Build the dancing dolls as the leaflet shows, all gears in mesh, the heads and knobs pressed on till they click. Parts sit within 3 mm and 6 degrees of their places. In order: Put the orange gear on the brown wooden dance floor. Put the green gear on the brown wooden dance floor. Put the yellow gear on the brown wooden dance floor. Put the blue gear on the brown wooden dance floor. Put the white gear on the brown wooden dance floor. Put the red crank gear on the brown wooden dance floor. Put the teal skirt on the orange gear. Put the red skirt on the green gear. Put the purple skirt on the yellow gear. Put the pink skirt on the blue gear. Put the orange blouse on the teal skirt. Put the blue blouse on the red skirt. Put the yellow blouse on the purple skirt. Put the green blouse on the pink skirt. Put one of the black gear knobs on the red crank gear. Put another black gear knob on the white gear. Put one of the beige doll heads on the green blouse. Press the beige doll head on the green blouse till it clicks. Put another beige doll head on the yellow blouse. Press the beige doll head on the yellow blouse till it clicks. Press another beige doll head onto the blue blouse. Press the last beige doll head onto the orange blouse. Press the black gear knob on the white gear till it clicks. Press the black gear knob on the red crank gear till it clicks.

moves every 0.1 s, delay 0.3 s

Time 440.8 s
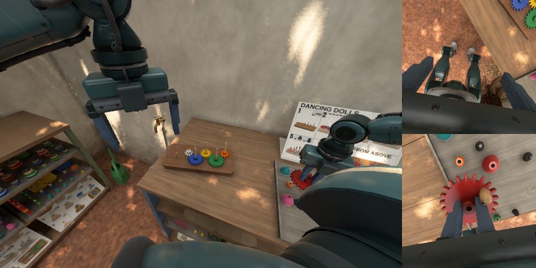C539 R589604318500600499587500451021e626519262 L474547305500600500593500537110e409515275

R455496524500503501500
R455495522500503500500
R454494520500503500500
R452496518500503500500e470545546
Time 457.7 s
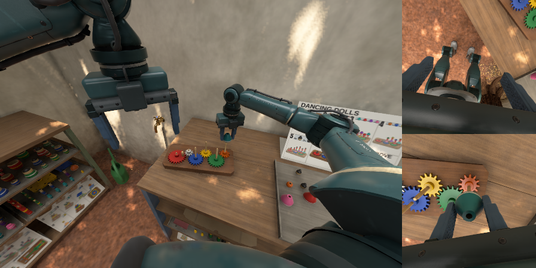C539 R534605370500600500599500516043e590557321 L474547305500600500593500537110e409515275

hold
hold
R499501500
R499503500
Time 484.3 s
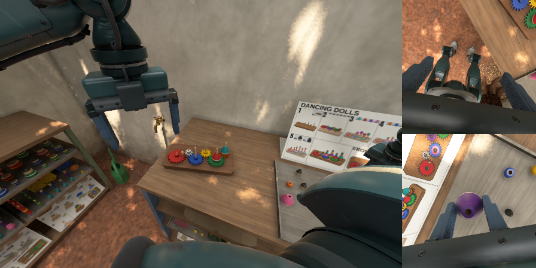C539 R663612323525597508532500405043e627523257 L474547305500600500593500537110e409515275

R452488508500487501500
R452489509500487501500
R450490510500487501500
R449492510500487500500
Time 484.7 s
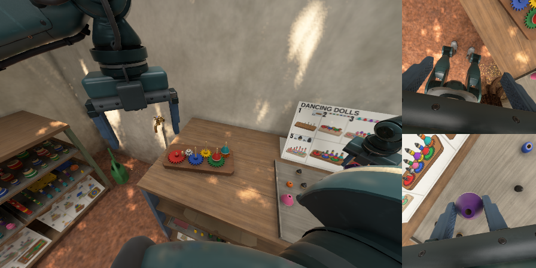C539 R640605327523597513550500414043e626518253 L474547305500600500593500537110e409515275

R448494511500487500500
R449495511500487501500
R450494512499486501500
R450493513500486500500
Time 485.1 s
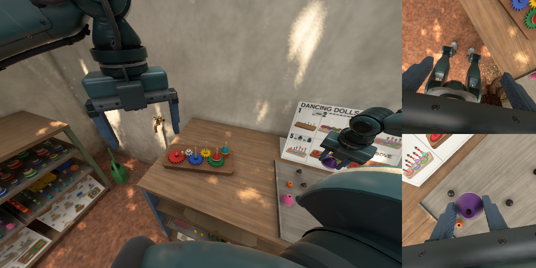C539 R618602332520596517566500425043e626518256 L474547305500600500593500537110e409515275

R450495515500487500500
R451497516500487500500
R452499516500486500500
R453500515500487500500
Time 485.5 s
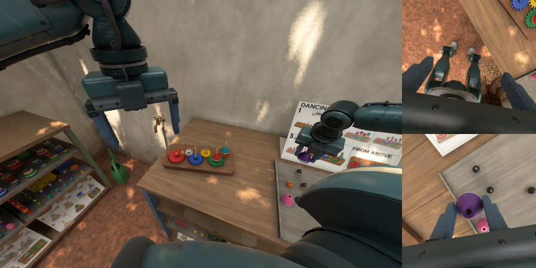C539 R597599338516597521580500440043e627524265 L474547305500600500593500537110e409515275

R453500516500487501500
R453500517500487501500
R452501518500488500500
R451502519500488500500e476535543
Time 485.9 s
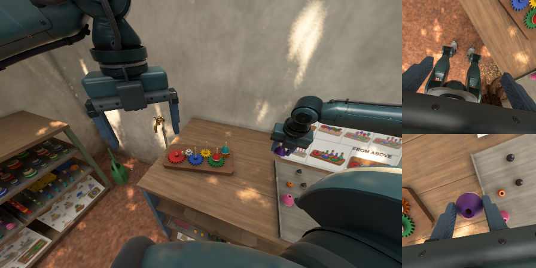C539 R579599344512597523589500455043e626532277 L474547305500600500593500537110e409515275

R451501519501489500500
R451499518501489500500
R452501518500489500500
R453502520500490500500
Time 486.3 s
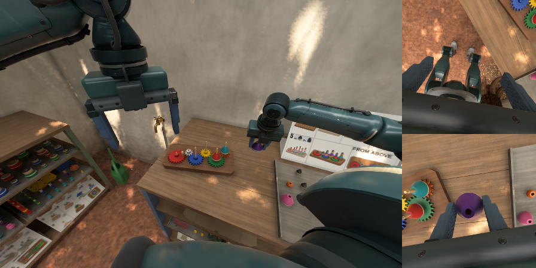C539 R558599352507597524596500472043e618548295 L474547305500600500593500537110e409515274

R454502519500491500500
R454500518501491501500
R456498517501492501500
R459498516500493500500
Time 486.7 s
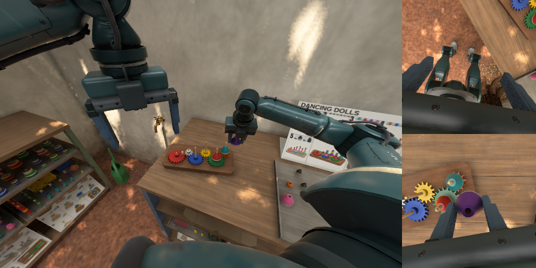C539 R538599360504597525599500487042e604558310 L474547305500600500593500537110e409515274

R463498515500495500500
R468499513501496500500
R475503511
R482507508
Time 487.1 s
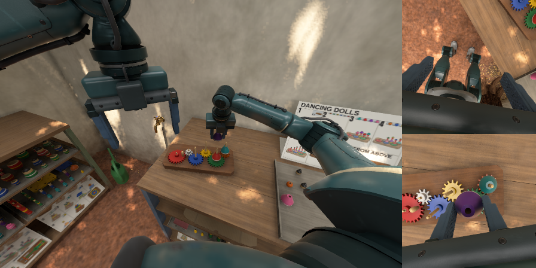C539 R520599368501597525600500498042e587563321 L474547305500600500593500537110e409515275

R489511506
R495513503
R498513500
R500511499
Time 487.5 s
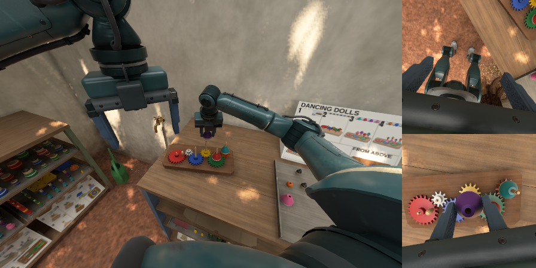C539 R510601372500597526600500500042e575564326 L474547305500600500593500537110e409515275

R500508499
R500506500
R500503500
hold
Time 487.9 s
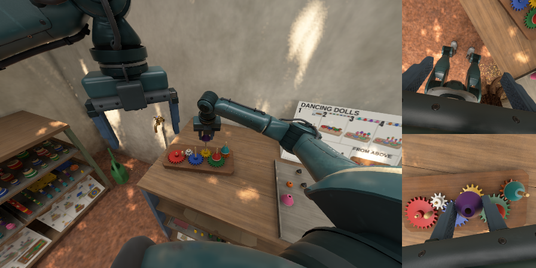C539 R509606372500597526600500500042e575566325 L474547305500600500593500537110e409515275

hold
R501500500
hold
hold
R500501498499500500500
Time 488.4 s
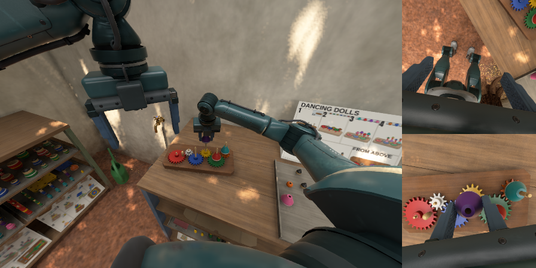C539 R509607372500597526600500500042e575567325 L474547305500600500593500537110e409515275

R501502497498500500500
R501503498498500500500
R501504499
R500504500
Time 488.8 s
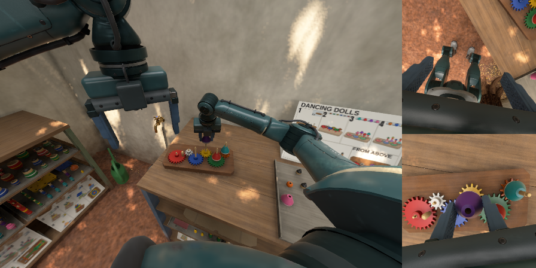C539 R509607372500597525600500500042e575567325 L474547305500600500593500537110e409515275

R500503500
R500502500
hold
hold
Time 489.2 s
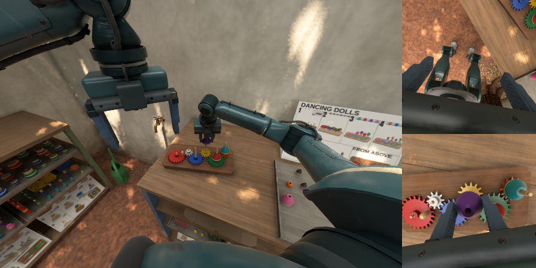C539 R510609372500597524600500500042e575567324 L474547305500600500593500537110e409515275

R500501500
R499503500
R499504500
R499504500
R500504500
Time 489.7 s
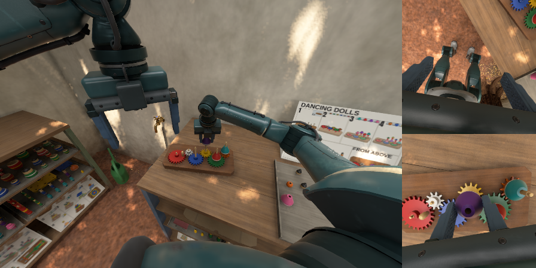C539 R510610372500597524600500500042e575568324 L474547305500600500593500537110e409515275

R500504500
hold
hold
hold
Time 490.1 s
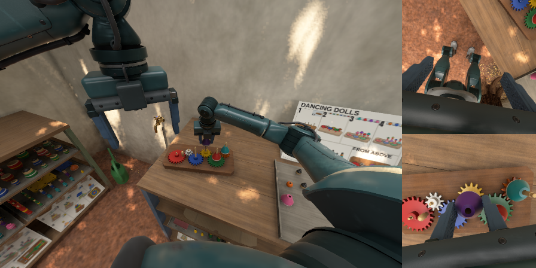C539 R509611372500597524600500500042e575568324 L474547305500600500593500537110e409515275

R500503500
R500506500
R500510499
R500513499499500500500
R500515500
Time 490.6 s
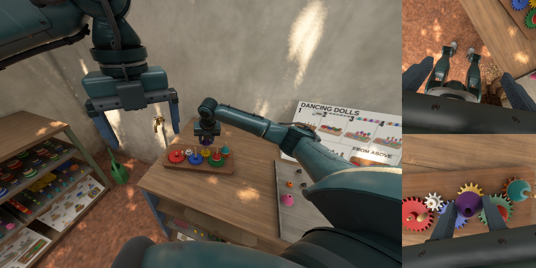C539 R509612372500597524600500500042e575569324 L474547305500600500593500537110e409515275

R499514500
R499512500
R500510500
R500508500
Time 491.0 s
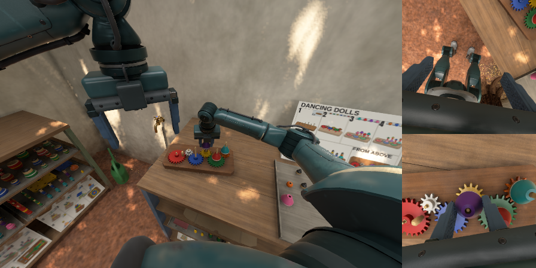C539 R509618372500597523600500500042e575571323 L474547305500600500593500537110e409515275

R500506500
R500505499
R500505499
R500505499
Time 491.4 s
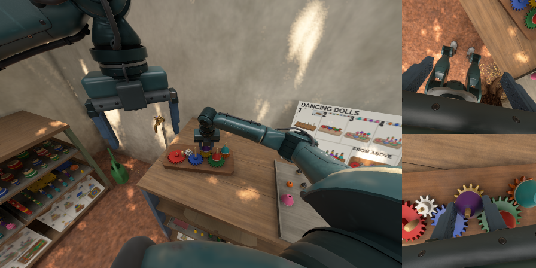C539 R509622372500597523600500500042e575573323 L474547305500600500593500537110e409515275

R500505500e501498500
hold
hold
hold
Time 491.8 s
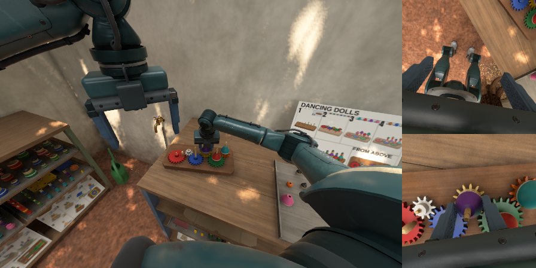C539 R509624372500597523600500500042e575573322 L474547305500600500593500537110e409514275

hold
R500501500500500500515
R500501500500500500511
hold
hold
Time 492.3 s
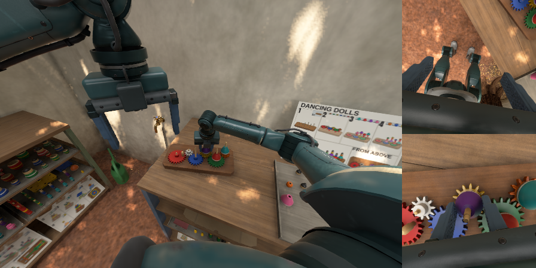C539 R509624372500597523600500500042e575573322 L474547305500600500593500537110e409515275

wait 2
R500500500
hold
R500497500
R500493500
R500485500
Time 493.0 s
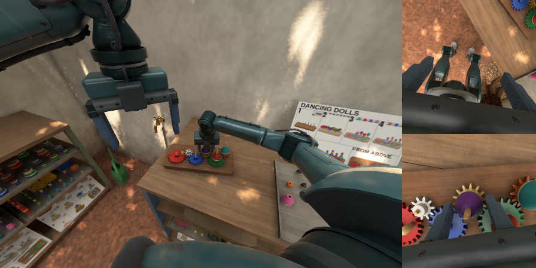C539 R509625372500597523600500500053e575573322 L474547305500600500593500537110e409515275

R500479500
R500473501
R500470501
R501473501
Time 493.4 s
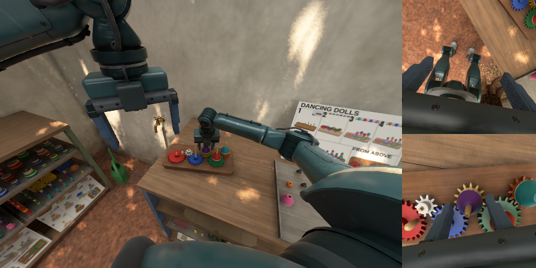C539 R509619372500597524600500500053e575571323 L474547305500600500593500537110e409515275

R503477501
R507484496
R512489490500498500500
R520497484499496500500
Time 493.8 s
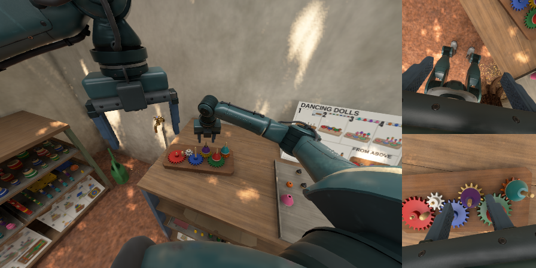C539 R510607372500597523600500500053e575567325 L474547305500600500593500537110e409515275

R526502480498494499504
R531505476497490498500
R535506473497487498500e540491480
R538508471497485498500
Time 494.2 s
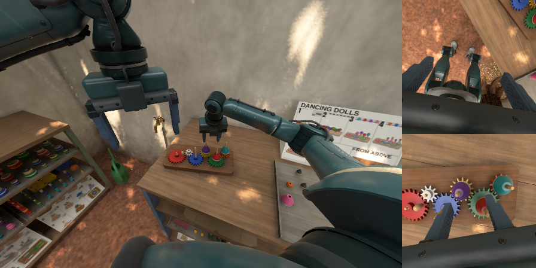C539 R516605367499597523600500504053e581566323 L474547305500600500593500537110e409515275

R539509470496484498500
R536506471496483498500
R534503473496483498500
R533503475496484498503
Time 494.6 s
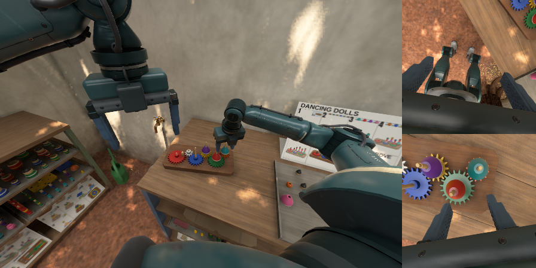C539 R533609353498598518596497527057e602562311 L474548305500600500593500537110e409515275

R534504476496484498500
R533505475495483497496
R533505475495483497497
R536505474496483498500
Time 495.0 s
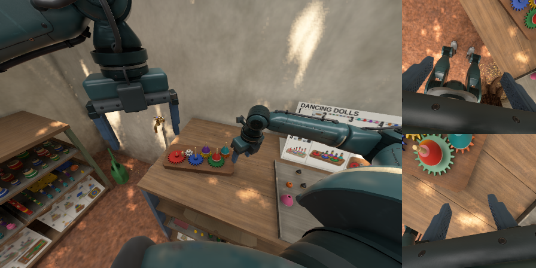C539 R548610342497599512586497550060e615553299 L474548305500600500593500537110e409515275

R540505471496483498500
R541505469496484498500
R540505469497485498500e510464462
R538504472497487498504
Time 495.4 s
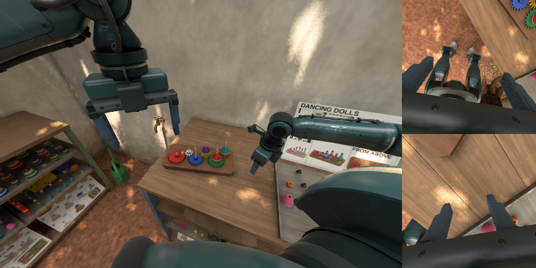C539 R563612330498600505571498571057e624540285 L474548305500600500593500537110e409515275

R534504475497490499500
R529508479498494499497
R524513483
R517521489
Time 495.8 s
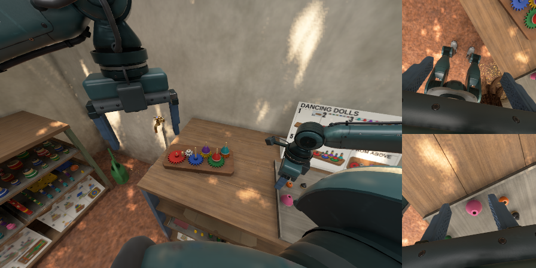C539 R579614318500600500556500583061e626525270 L474548305500600500593500537110e409515275

R510528494500500500500
R505529498
R502526499
R501521500
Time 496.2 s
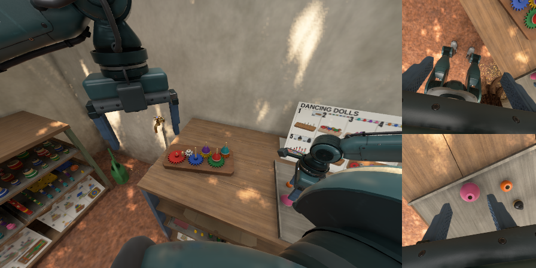C539 R587623312500600500554500584058e626522267 L474548305500600500593500537110e409515275

R500518501
R500515501
R500513500
R501509500
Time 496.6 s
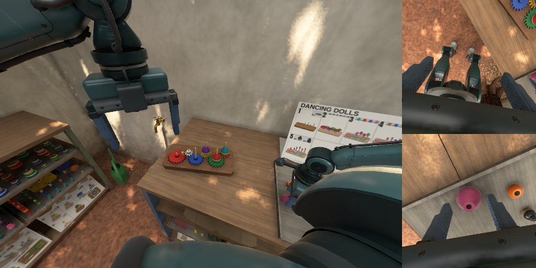C539 R587632312500600500554500584058e626526271 L474548305500600500593500537110e409515275

R500506500
R500503500
hold
hold
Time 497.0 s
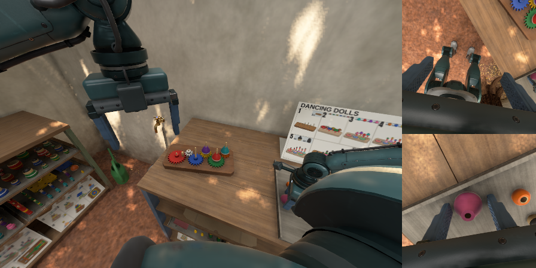C539 R588637312500600500554500584058e626529275 L474548305500600500593500537110e409515275

R500500500500500500492
hold
R500500500500500500492
R500500500500500500492
R500500500500500500492
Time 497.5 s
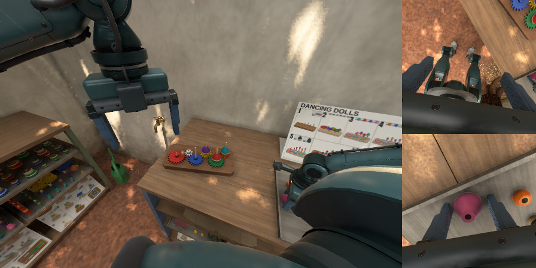C539 R588637312500600500554500584051e626529275 L474548305500600500593500537110e409515275

R500500500500500500492
hold
hold
hold
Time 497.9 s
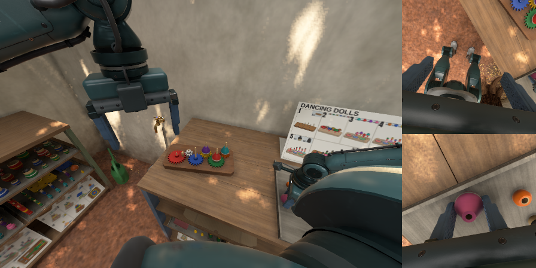C539 R588637312500600500554500584042e626529275 L474548305500600500593500537110e409515275

hold
R500497500
R500492499500501500500
R500486499500502500500
R500480499500503500500e501491487
R500471500500505500500
R499464500500507500500
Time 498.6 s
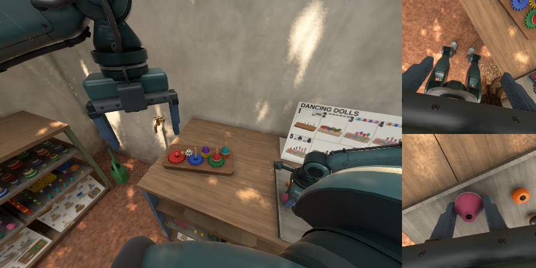C539 R588634312500600500555500583042e626527273 L474548305500600500593500537110e409515275

R497460501500508500500
R492461502500508500500
R486469506499508500500
R479477512499509500500
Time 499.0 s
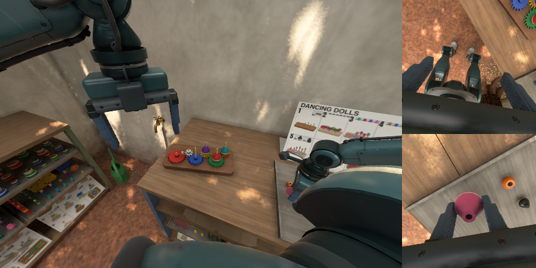C539 R587619312500600500563500578042e626520265 L474547305500600500593500537110e409515275

R469486519500511500500
R460492524500513500500
R456495526500514500500
R455495526500514501500
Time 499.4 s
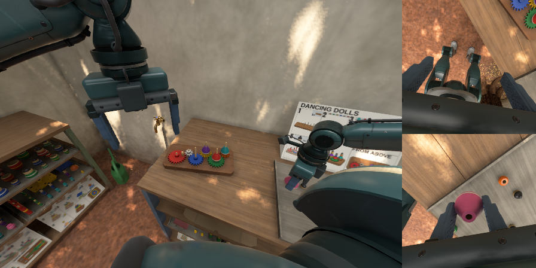C539 R580609316500600500571500570042e626521265 L474547305500600500593500537110e409515275

R455496524501515501500
R454496522501515500500
R454496522500515500500e468543546
R455495522500515500500
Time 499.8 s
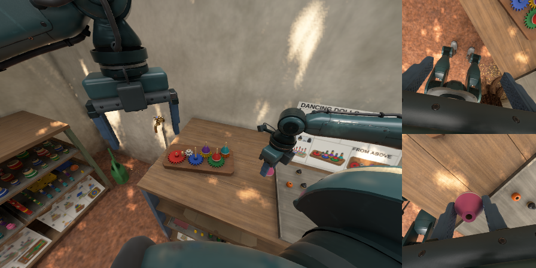C539 R559606328500600500586500551042e622543288 L474547305500600500593500537110e409515275

R455495523500515500500
R455496524500515500500
R455496525500514500500
R455496525501513500500
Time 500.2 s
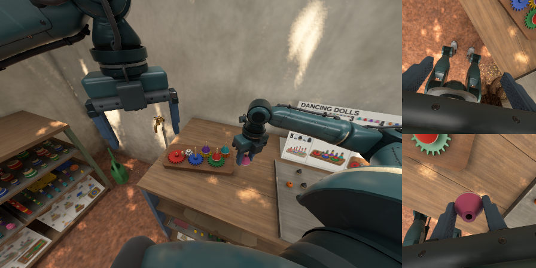C539 R540604338500600499595500531042e607559307 L474547305500600500593500537110e409515275

R456495523501512500500e457502525
R456494521501512500500e458494523
R459495520501510501500
R462497519500508501500e464493515
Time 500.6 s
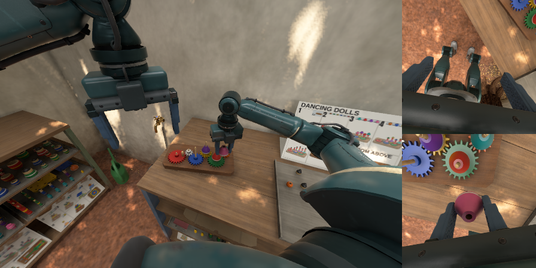C539 R521602348501600499599500511042e587565320 L474547305500600500593500537110e409515275

R467497517500506501500e469488513
R472497515501505500500
R478501512
R484506509
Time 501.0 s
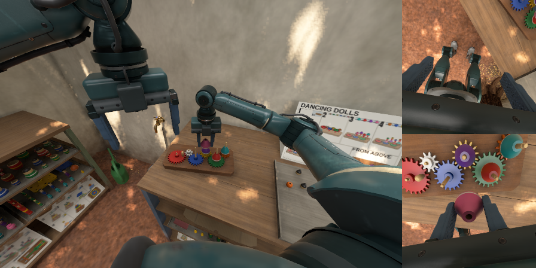C539 R506601356500600499600500499042e574563326 L474548305500600500593500537110e409515275

R491510506
R495513503
R498513501
R499512500
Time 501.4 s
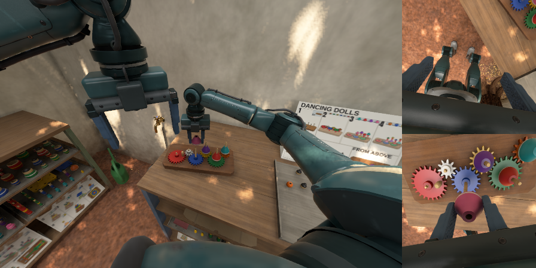C539 R497601361500600500600500496042e564560329 L474547305500600500593500537110e409515275

R500510501
R501507501
R500503500
hold
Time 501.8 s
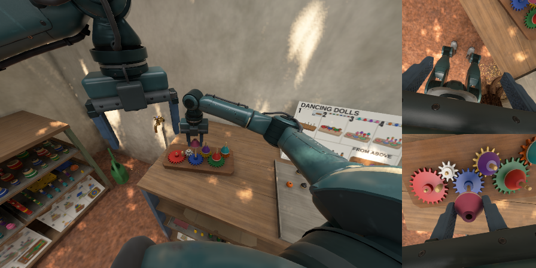C539 R496607362500600500600500496042e563563329 L474547305500600500593500537110e409515275

hold
R500502500
R500504500
R500505500
R500505500
